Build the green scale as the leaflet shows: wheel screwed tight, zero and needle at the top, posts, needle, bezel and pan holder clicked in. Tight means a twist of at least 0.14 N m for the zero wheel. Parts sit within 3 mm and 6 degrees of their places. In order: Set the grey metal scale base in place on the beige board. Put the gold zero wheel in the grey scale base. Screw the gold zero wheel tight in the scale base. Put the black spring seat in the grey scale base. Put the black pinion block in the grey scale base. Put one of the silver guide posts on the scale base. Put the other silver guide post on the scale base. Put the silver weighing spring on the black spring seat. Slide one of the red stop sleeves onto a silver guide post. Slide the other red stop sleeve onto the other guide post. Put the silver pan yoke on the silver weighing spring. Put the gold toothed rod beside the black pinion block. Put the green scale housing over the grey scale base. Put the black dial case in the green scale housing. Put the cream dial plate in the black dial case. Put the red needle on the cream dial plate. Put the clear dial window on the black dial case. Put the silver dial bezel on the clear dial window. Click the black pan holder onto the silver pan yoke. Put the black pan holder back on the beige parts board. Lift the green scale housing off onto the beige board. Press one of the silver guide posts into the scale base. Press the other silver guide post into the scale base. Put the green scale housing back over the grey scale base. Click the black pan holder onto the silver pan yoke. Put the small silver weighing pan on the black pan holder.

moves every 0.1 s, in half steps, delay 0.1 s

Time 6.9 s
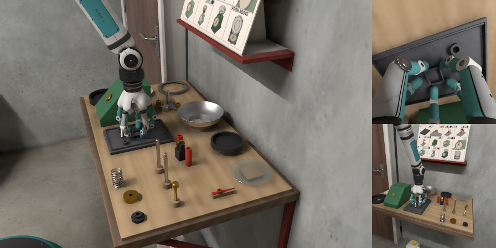C530 R459642489500600500437500577045t500471646i529490646m518526646r482525646l471490646e403494478

Rt500505500i495501500m498497500r502497500l504501500
Rt500499500i500499500m498496500r502497500l504501500
Rm500501500r502497500l504501500
Rm500501500r503496500l504501500
Rr500501500l504501500
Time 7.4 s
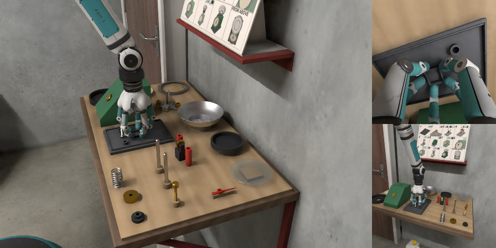C530 R459642489500600500437500577039t500472647i527491647m517522647r484522646l476492646e403494478

Rr499501500l504501500
Rl504502500
Rl502501500
Rt500508496i489504495m493491495r507490495l510503494
Rt500516492i478507489m487482489r514481488l520506487
Rt500521489i471509483m482476483r518476482l528509480
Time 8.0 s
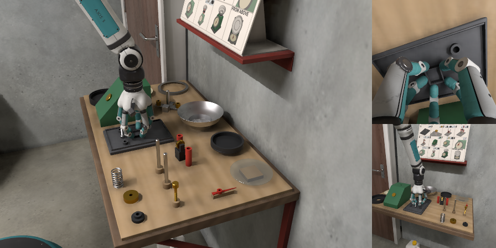C530 R459642489500600500437500577038t500473646i527491646m517523646r485521646l480494647e403494478

Rt500512495i481503491m487486491r511484490l519506489
Rt500511495i481503490m486487490r511483489l519506488
Rt500512494i480502489m485487489r512482488l520507487
Ri479502488m485486488r513481487l521507486
Rt500513493m484485488r513480486
Rt500514492i477503486m484484487r514479485l523508484
R500504496500502500500t500515492m483483486r514479484
R499502489500510500500
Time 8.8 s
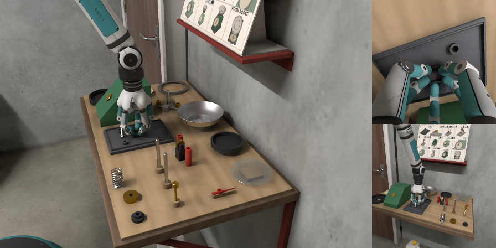C530 R459641489500600500437500577028t500479644i523497644m517515644r488518645l484495644e403494478

R497502484500520500500
R497502479500530500500
R497502477498536501500
R497504475498538501500t500511493l526503483
R497504477498538501500t500506496i481502488
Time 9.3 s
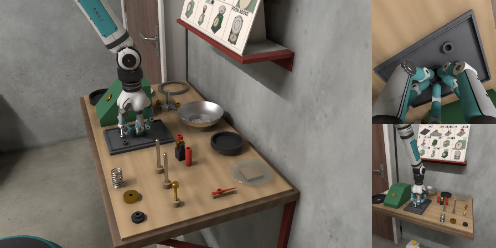C530 R459641488501600500456500590020t500490638i514498640m518510643r491523645l480499645e403493476

R497502479499540503500t500500501i492501496m480492489l526504483
R499498498500498500500
Ri493501496
Rt500501499r506477486
Rt500501499
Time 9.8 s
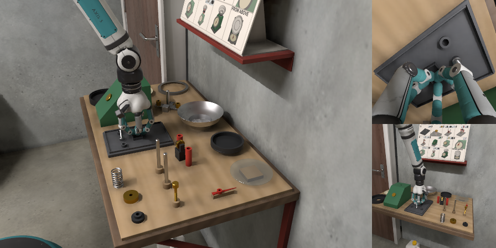C530 R459641486501600500464500593018t500491638i509498638m522505641r496519643l483496644e403493475

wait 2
R499498498500500500500
hold
Rl524507484
hold
R499498498500500500500
hold
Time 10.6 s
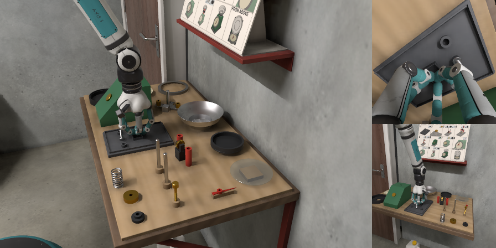C530 R459641486501600500463500593018t500491638i509498638m522505641r496518643l484495644e403493476

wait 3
Rt500499501i495501497m482493491r507484489l521507486
Rt500493504i503498502m487499496r502492496l510503494
Rt500486508i512495508m493508503r495502502l496499501
Rt500485508i515495508m497513505r492506504l491497502
Rt500490505m497514505r491506504l490497502
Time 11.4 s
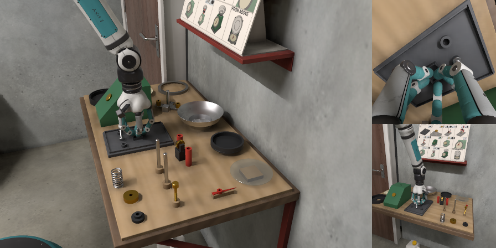C530 R459641486501600500463500593024t500482643i514494642m521508643r495519643l483495644e403493476

Rt500492503i510498504m497512503r491502502
Rt500491503i510498504m496508502l497499501
R497492499500504500500t500488503i513497504m496510501r496500500l498499500
R496472497500506500500t500485503i516496504m499506500r497503500l496499500
R495456498501506502500t500491501i511497502m501502499l497499500
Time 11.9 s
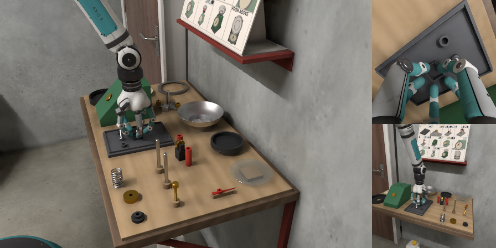C530 R459639487501600500465500594041t500471647i526492647m516525647r484522646l474492646e403493476

R494452501501506502500t500499500i502499500
R495464503501506502500t500503499i497501499
R499482503m500499500
Rt500502500
hold
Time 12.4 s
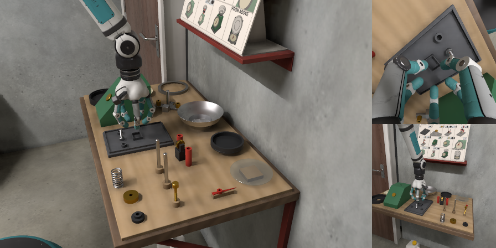C530 R458631487500600501469500595045t500469646i530490647m518525646r482525646l472491646e399486475

Ri499500500
Rt500497501i504499501m502502501r498502501l495498502
R497498499t500483505i517494504m510514505r490514505l481494504
Rt500463505i556482500m521528505r477531505l444482500
Rt500453500i565479491m529540500r472538500l435479491
Rt500460495i557481485m524533496r474535495l442481483
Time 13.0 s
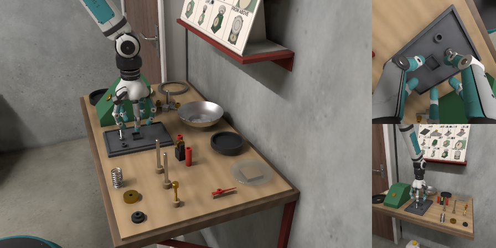C530 R458631487500600501469500595077t500452652i547485651m527537651r473537651l451484652e399486475

Rt500476495i537488480m517523495l464488481
Rt500487496m508511496
Ri511496491l491497492
Rt500497499l495498495
Rt500501500l497499497
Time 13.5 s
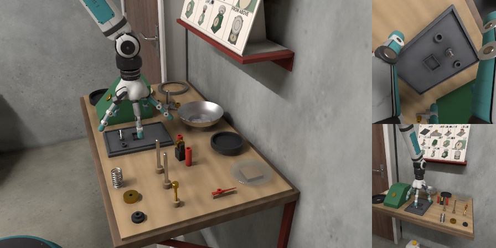C530 R458631487500600500469499595158t500409646i610464631m552572647r447572647l390464632e399486475

R499512498498498501500
R500530500497496499500
R498542501
R498542501500498500500
R497534499
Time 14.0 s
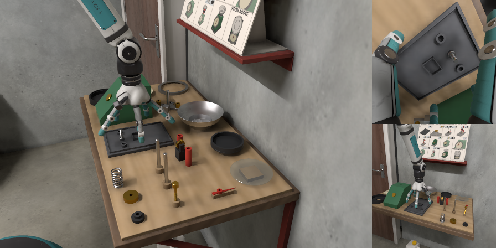C530 R458637487500600499468501595158t500410646i612463630m553572646r447572647l388463629e401490476

R499524498
R499518498
R497514499
R497508499
hold
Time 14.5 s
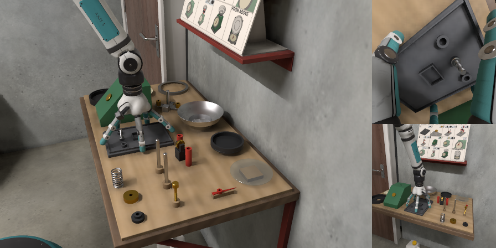C530 R458644487500600499467500594158t500411646i612463630m553572646r447572646l388463629e404496477

hold
R500498500502500499500t500501500m499499500r501499500
Rt500505500m497496500r503496500
Rt500506500m497496500r503496500
Rt500505500m500499500r501500500
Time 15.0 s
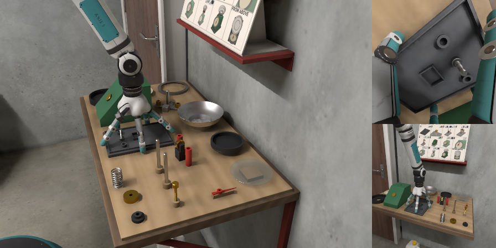C530 R458645487500600500467500594158t500413646i612463630m551571646r449571646l388463629e404496476

Rt500504502m498496502r502497502l500500501
Rt500510504i496502504m494491504r506491504l504501504
Rt500516505i494502505m490485505r510485505l506502505
Rt500518504i494502505m490485504l507502506
Ri494502505l507503506
Ri494502505l505502504
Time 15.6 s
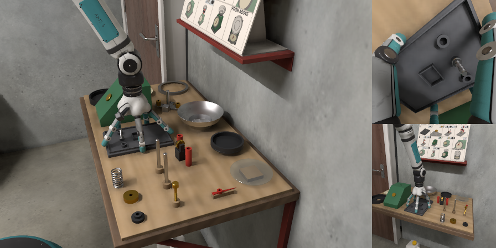C530 R458644487500600500467500594155t500414647i607465634m550569647r450569647l394465635e404496476

R499500498500502500500i494502505
R499500498500510500500i494502504r508486503l504501503
R498500496502520499500
R499500494502530499500i494502504m492487503r504484503
R498500492500538500500m494489503r500481503
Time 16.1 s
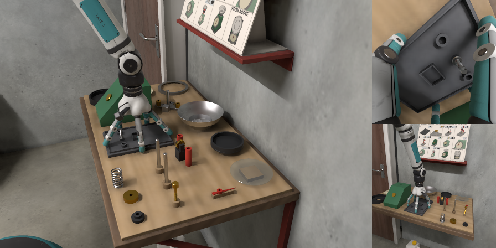C530 R459644487501600500472500596152t500415647i605466636m548567648r455572647l397468638e404496476

R497500490500544500500t500518503r495478503
R497500490503548501500m495492502r492476503
R499500489503552501500t501518503i494503504m496494502r489475503
R500500491500550500500
R500500491500548500500t501519504i494502504m500495501
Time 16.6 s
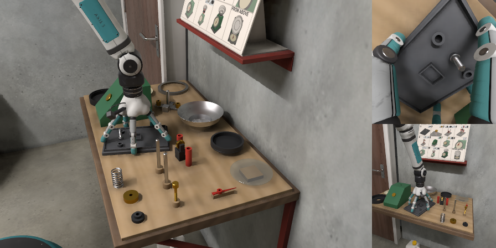C530 R459644486500600500503500600151t500413647i604466637m546564649r457572647l395467637e404496475

R501500493502548499500
R501500493502546499500t501520504i494502504m502495500r492477502
R501500493500546500500
R501500493500546500500
R499500494502546499500
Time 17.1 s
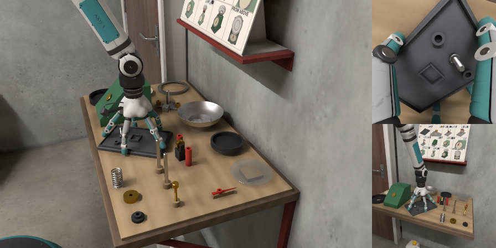C530 R460644484500600500538500592151t500413647i603466637m546564649r456572647l395466637e404496474

R499500494502548499500
R499500494500548500500
R502500495500546500500t501520504m503495501
R502500495502546499500
R500500496502546499500
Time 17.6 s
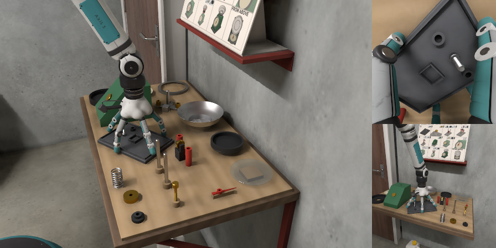C530 R460644483500600500568500573151t500413647i603466637m547564648r456572647l395466637e405497474

R499500494500546500500t501521504
R500500496500546500500t501521504
R500500496502548499500t501521504
R500500496502548499500t501521504
R500500496500546500500t501521504
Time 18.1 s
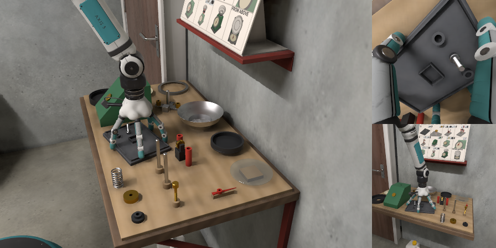C530 R461644482500600500589500546152t500413647i603466637m548564649r455572647l395466636e405497473

R500500496500546500500t502521504
R500500496500548500500t502521504
R501500497500548500500t502521504
R499500498501546497500t502521504
R499500498501546497500t502521504
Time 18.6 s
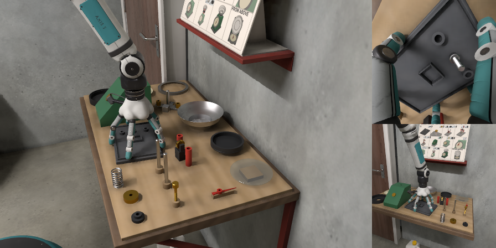C530 R461644481500600500599500512152t500413647i603466637m548564649r455572647l395466637e405497473

R499500498500548500500t502521504
R502500499500548500500t502521504
R500500500500546500500t502522504
R500500500500546500500t502522504m502496500
R498500501499546498500t502522504
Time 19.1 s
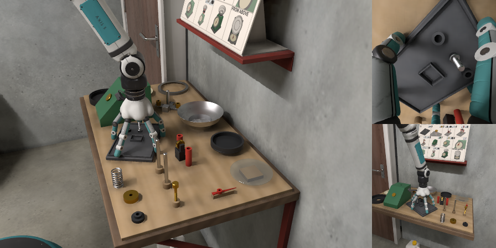C530 R462644481500600500597500477152t500413647i603466637m548564649r455572647l395467637e405497472

R498500501501548497500t502522504
R498500501502548499500t502522504
R501500502500546500500t502522504
R499500503500546500500t502522505r493477503
R499500503499548498500t503522505
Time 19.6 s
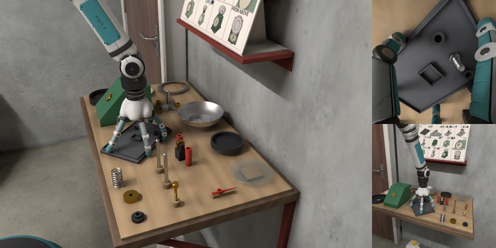C530 R462644481500600500583500445152t500413647i603467637m549564648r455572647l395467636e405497473

R499500503499548498500t503522504m501496500
R499500503500546500500t503522504
R499500503500546500500t503522504
R497500504499546498500t503522504m500497501
R497500504499544498500t503522504
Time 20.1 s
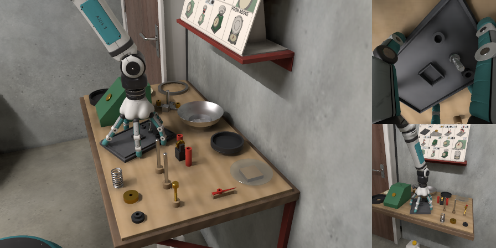C530 R461644482499600500559501419152t500413647i603467637m549564648r455572647l395467637e405497473

R499500503499538498500t503522504
R501500502499530498500t503522504
R500500500500520500500t503522504
R500500500t503522504i493502504
Rt503522504
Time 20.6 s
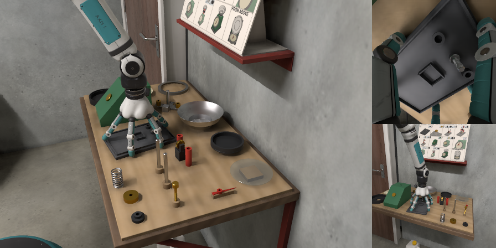C530 R461644483500600500540500408153t500413647i603467637m549564648r454572647l395467637e405497473

Rt503522504
Rt502516503i496501503m500498500r499483503l502500501
Rt501505501i498500501m500499500r500495501l501500501
R500502500t500499500i500500501m501500500r499500500l500500501
R500502500i499500500m500501500r498500500
Ri499501501m501501500r498500500
Rt500500501r498500501l500499500
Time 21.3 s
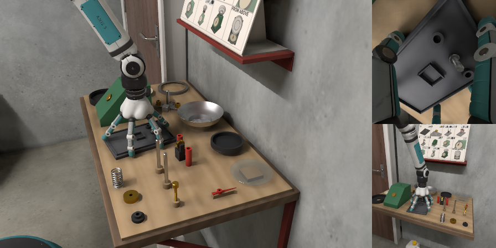C530 R461645483500600500538500407156t500411646i604466637m550565648r455575646l393467635e405498474

R497496499t500498501m502503501r497500501l499498499
R497486499
R497470499t500499500r498498501l504500503
R498454501l503501503
R500444500t500501500i503499497m500501499r499498500l499500500
